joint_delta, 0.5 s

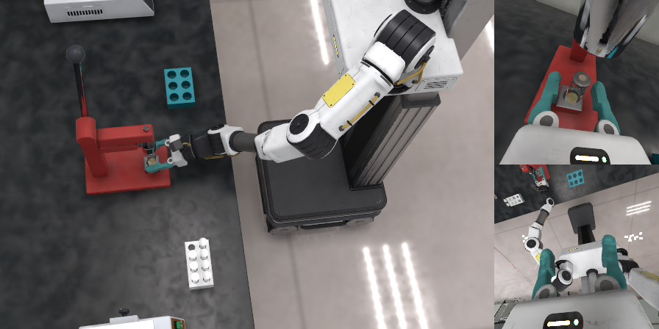R joints 20 31 85 58 145 -115 -132, 404 -3 697, 0 0 -100, 0 -100 0, 72. L joints 40 116 47 66 -37 -47 140, 616 199 69, 95 3 -31, 4 -100 0, 46. Torso joints 904. Camera 570 867 1612, -12 -37 -92, -99 14 7

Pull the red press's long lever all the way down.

R502499501503501502501500 L557478469608503447470500
